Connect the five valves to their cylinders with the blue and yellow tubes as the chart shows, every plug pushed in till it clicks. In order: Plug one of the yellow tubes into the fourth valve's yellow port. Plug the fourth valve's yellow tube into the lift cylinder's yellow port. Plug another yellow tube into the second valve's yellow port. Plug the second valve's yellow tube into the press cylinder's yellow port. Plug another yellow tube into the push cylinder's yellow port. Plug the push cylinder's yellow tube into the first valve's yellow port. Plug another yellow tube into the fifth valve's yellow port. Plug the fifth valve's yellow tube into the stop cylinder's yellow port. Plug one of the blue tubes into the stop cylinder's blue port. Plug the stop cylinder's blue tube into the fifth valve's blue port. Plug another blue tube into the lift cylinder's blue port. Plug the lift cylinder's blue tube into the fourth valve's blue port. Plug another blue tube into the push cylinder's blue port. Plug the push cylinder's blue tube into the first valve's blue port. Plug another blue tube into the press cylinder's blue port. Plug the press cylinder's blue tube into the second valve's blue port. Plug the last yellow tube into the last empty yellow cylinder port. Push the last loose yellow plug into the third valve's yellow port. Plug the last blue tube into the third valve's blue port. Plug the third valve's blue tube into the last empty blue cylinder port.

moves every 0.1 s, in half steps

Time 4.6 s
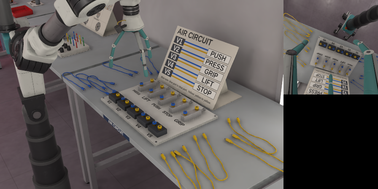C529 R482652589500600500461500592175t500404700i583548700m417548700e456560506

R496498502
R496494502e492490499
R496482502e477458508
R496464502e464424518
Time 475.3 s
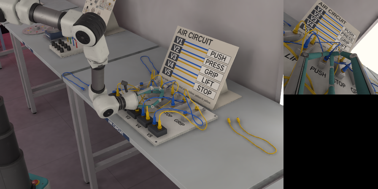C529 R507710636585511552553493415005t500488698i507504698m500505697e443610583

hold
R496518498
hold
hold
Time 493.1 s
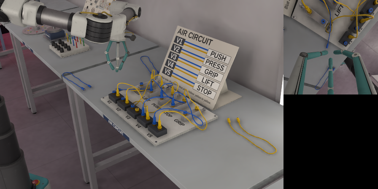C529 R455697683487599493419485443024t500482700i516509700m484509700e448615601

hold
hold
R494502499506484499500
R492508503512470497500
R490512503518460498500
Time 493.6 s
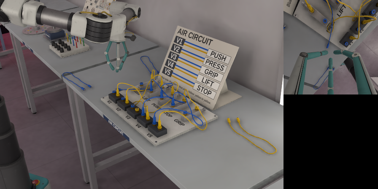C529 R455697683488599494423487437024t500482700i516509700m484509700e447615600

R490514503518458498500
R492514503518460500500
R492512503516464500500
R494510503514468500500
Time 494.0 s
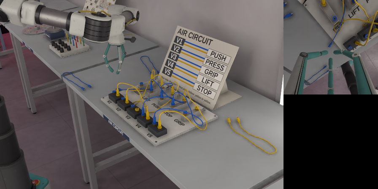C529 R454700684489599502440494420024t500482700i516509700m484509700e447613596

R496508502512474499500
R496506500510480501500
R496504500508486501500
hold
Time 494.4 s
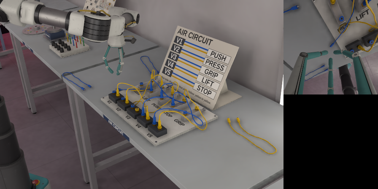C529 R454702685488599506451499413024t500482700i516509700m484509700e447612594

R496500500502496500500
hold
hold
hold
R496510498498504498500t500502499i498499499m502499499
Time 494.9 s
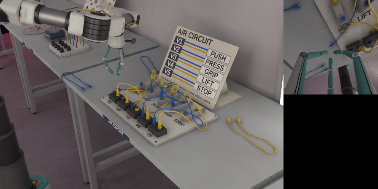C529 R454702685488599507452500412024t500482700i516509700m484509700e447612594

R496524498497508494500t500506498i492496497m508496497
R496544498493514489500t500502500i498499500m502499500
R494558497492518485500t500502499i497498499m503498499
R494568497490522481500t500508498i491494497m510495497
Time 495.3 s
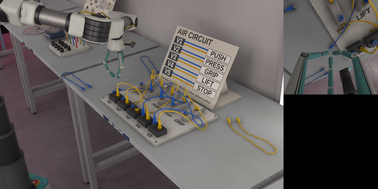C529 R454708684492600504447500415015t500486699i512507699m488507699e447615596

R494570497488522481500t500501500i498499500m502499500
R496566498491516487500t500505499i493496498m507496498
R496558498495510491500t500494502i507504503m493504503
R498548496
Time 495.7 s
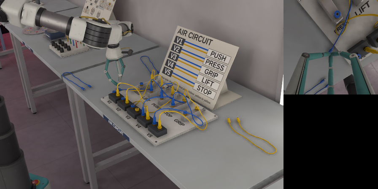C529 R455720684501600499438500421003t500490698i506503697m494503697e446621599

R496538496498502498500t500495502i506504502
R498528498
R498518500
R498510500
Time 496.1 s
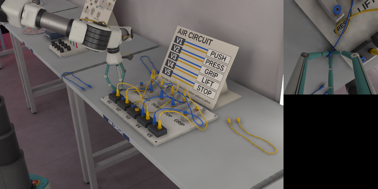C529 R455725683501600499438500422017t500485700i512507699m487508700e445624600

hold
hold
Rt500503500i498499500m502498500
Rt500501500i496498500m504497500
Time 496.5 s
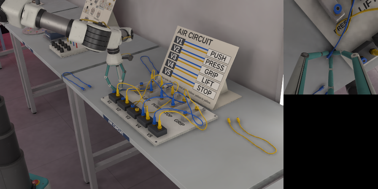C529 R455726683501600499438500422016t500485700i512507699m487508699e445624600

hold
Rt500505498i497498498m504497498
Rt500512496i490494496m510494496
Rt500518493i483489492m516490492
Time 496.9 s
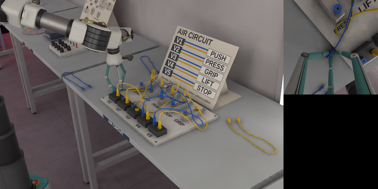C529 R455726683501600499438500422012t500487699i509507699m491506699e445624600

Rt500518494i482487492m517488492
Rt500514495i488488494m510490495
Rt500511497i492489496m503491498
Rt500512496
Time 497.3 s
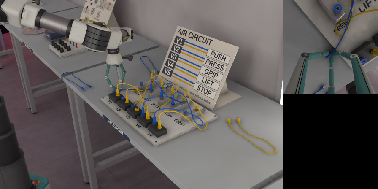C529 R455726683501600499438500422007t500487699i507506698m495506697e445624600

Rm503490498
Rt500513495i493489495
hold
hold
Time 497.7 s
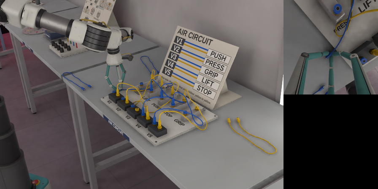C529 R455726683502600499438500422008t500486699i507506698m495505698e445624600

R496484500t500515495i494489496m502491498
R496468502
R491452511504500504500
R483448522507500509500m501491498
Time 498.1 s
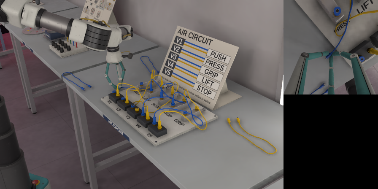C529 R454722684501600499438500422008t500487699i507505698m495505698e445622600

R476460538513500513500
R471480547514500518500t500513496i489493496m508493496
R471506547512500517500
R475524540511500513500
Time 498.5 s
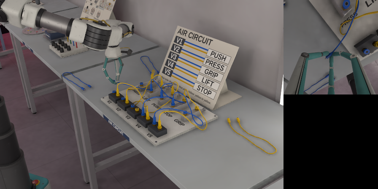C529 R450718691493600506438500422008t500487699i507507698m495506698e445623601

R483534524
R491534511
R494528503
R496520500502500500500
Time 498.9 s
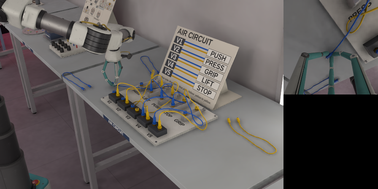C529 R448724694489599508438500422008t500487699i507507698m495506698e444627603

hold
hold
hold
hold
Rt500506498i495496498m504496498
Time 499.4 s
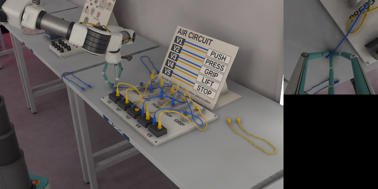C529 R448726694489599509438500422008t500487699i507507698m495506698e444628603

Rt500499500i500500501m500500501
Ri501500500m499500500
Rt500499500i501501500m498500500
Rt500499500i502501499m498501499
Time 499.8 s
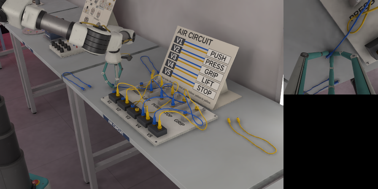C529 R448726694489599509438500422012t500485699i508508699m494507698e444628603

Rt500498500i502501500m497501500
Rt500491500i509504500m489504501
Rt500491500i510504500m488504501
Rt500495500i509503500m490504501
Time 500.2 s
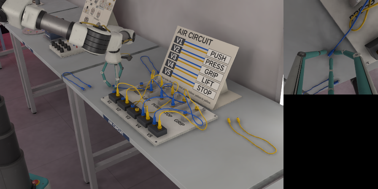C529 R448726694489599509438500422031t500476699i517511698m483511699e444628603

Rt500499500i507502501
R498492500i505501501m498500500
R498478500i505501501
R496458500i504501501m499500500
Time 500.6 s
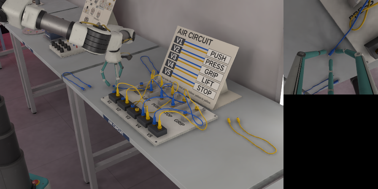C529 R448724694489599509438500422037t500476699i523513699m480512699e444627603

R496434500i500500501
R496418498i498500500
R496412498i498499500
R496418500t500504500i495498499m503498500
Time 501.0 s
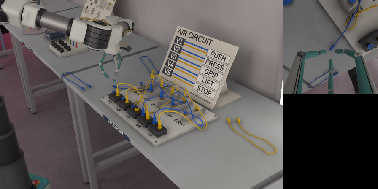C529 R448712694489599509438501422036t500476699i522512700m479512699e446622601

R496428502i495497500
R494442499t500504500
R496458500t500501500i500499500m500500501
R496472500t500511497i487492495m513492496
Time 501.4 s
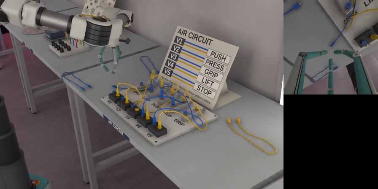C529 R448703694489599509438501422027t500481699i517510699m482510699e447618600

Rt500502500i498499500m501499500
R498492500t500506499i492496498m508495498
Rt500495502i506504503m495503503
Rm497502501
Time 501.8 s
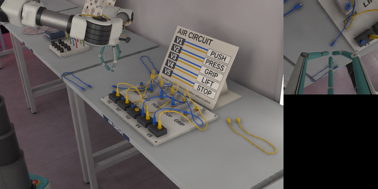C529 R448702695489599509438500422017t500484699i512507699m487507699e447618600

hold
Rt500503500i498499500m501499500
R498510498500502500500t500507498i491495497m509495498
R500526496500504500500t500502500i498499500m501500501
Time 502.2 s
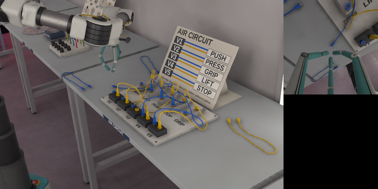C529 R448703694489599509437500422011t500487698i510506698m490506698e447618600

R503546492498510500500t500505499i494496498m506497498
R503560490498514500500t500498501i503502501m497502501
R503570490500516500500
R505574491500514500500
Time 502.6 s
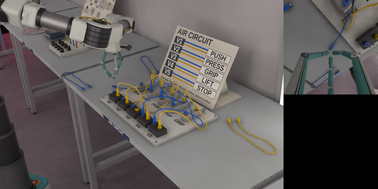C529 R449713693489599509432499427015t500486699i512507699m488507699e446621600

R503568490500510498500
R503560494500508498500
R498550496
R498540496
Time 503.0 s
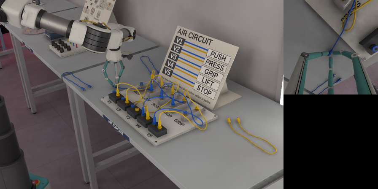C529 R450723692490599509429500430016t500485699i512507699m488507699e445625601

R498530498
R496520498
R496512500
Ri501500501
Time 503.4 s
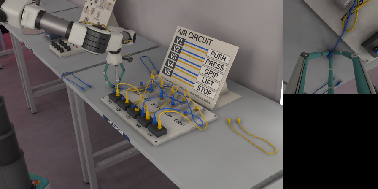C529 R450726692491599510429500430016t500485699i512507698m487508699e444627601

Rm500499500
Rt500503500i501500502m502498500
Rt500505500i499499501m504497500
Rt500501500m499500500
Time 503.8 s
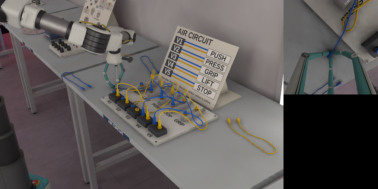C529 R450726692491599510429500430014t500487700i511507698m488507700e444627601

Rt500499500i498498501m499500500
R496506500t500507498i495496499m509494497
Rt500518494i483489493m523486490
Rt500528488i472483485m533480483
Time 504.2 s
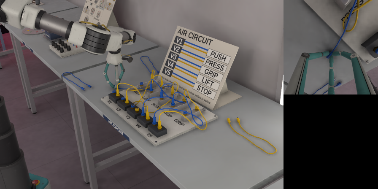C529 R450726692491599510429500430007t500488699i508506698m497506697e444627601

Rt500530487i470481483m528479484
Ri471480483m521479487
Rt500527488
Rm520478487
hold
Ri472479483m519477487
hold
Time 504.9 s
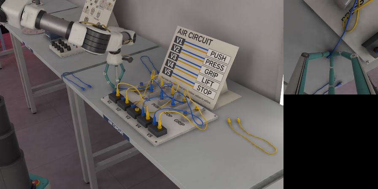C529 R450726692491599510429500430005t500489698i507506697m498506697e444627601

hold
Ri473479484m518476488
Re496510500
Re490520497
R496500500t501528488i474479484m517476488
R496488500e493514493
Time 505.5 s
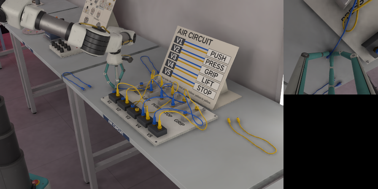C529 R450726692491599510429500430005t500488698i507505697m498505697e443628601

R496470500t501529488m516476488
R496442500t501526490i478481487m512477491
R496420500500498500500t501521492i485484491m505481494
R498422498504486500500t501521492
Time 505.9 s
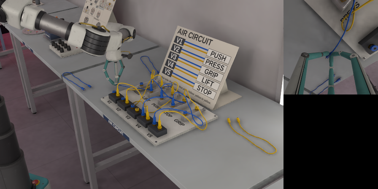C529 R450720692491599510429500430005t500487699i506504697m496504697e444626599

R498440498510472501500t500521492i482489491m518487490
R498458496514462504500m519488490
R499468494516456504500
R499472494515454506500
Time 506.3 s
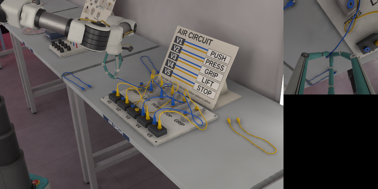C529 R450711692487598514442504418005t500488699i505506697m496505697e445621596

R501474494515454506500
R501476494515454506500
R501476494515452506500
R501476494515452506500
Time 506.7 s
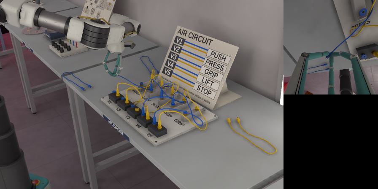C529 R450708691480596518466510407005t500488699i505506697m496505697e445618593

R501476494513452508500
R501478494513452508500
R501478494511452507500
R501478494511452507500
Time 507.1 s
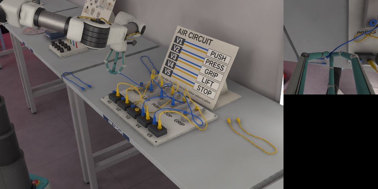C529 R450704690471594518492516402005t500488699i505506697m496505697e445618594

R499476494509452507500
R499476492509452507500
R499476492509452507500
R499476490509452507500
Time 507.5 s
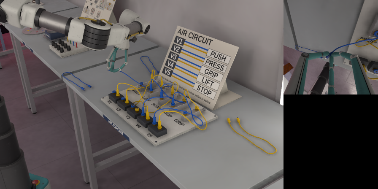C529 R450701689462592514517522404005t500488699i505506697m496505697e445620596

R499478490507452507500
R497478490508450505500
R499476488508450505500
R497476488508450503500
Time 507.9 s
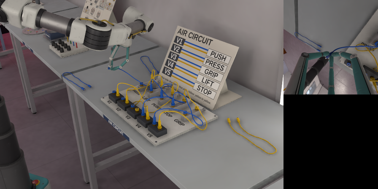C529 R450697687456590507542527414005t500488698i505506697m496505697e445622600

R498476484508452501500
R496476481508452499500
R496474477510452497500
R495474473513452493500
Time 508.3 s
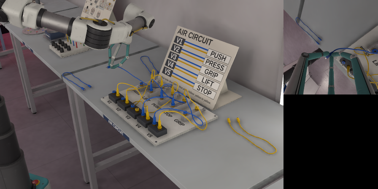C529 R450694684455589499564532430005t500488698i505506697m496505697e446622603

R496474467517456490500
R492474459524464483500
R491476453531472477500
R491478451535484474500t500522492i481486490m520486489
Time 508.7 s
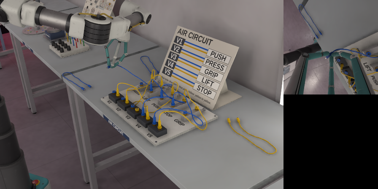C529 R450690678463593501580532449005t500488698i505506697m496505697e446613593

R487482454537492472500t500525490i478484488m523484487
R486486462538502470500t500527489i475482486m526482485
R486490464536510470500t500528488i473481484m528481483
R490494467536518470500
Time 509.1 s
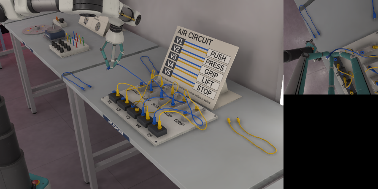C529 R449689673479596519586527458005t500489698i505506697m497506697e443579581

R492496465536522470500
R494496465534524470500
R493498469532524469500t500521492i481486490m519485489
R491498475529522471500t500519493i483486491m518486490e477430511
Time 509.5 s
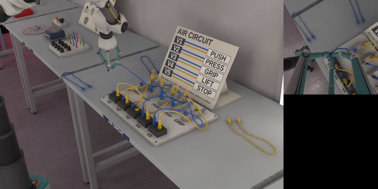C529 R450689668499592538585521452005t500489698i505506697m497506697e436559577

R490498481525520473500e490424553
R488498485523518474500e503424597
R489500489521518474500e514444614
R487502491523520472500t500520493e523482599
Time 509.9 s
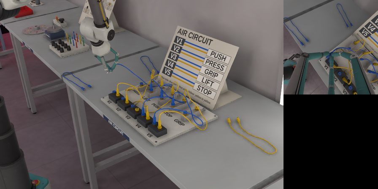C529 R450688665517585549582515445005t500488698i506506697m497506697e436545592

R485502490526522469500e531524566
R488504485526524465500t500521492i480485490m519485490
R490504481524524462500t500524490i477484487m522483487
R492504481522526462500t500527489i474482485m526481485
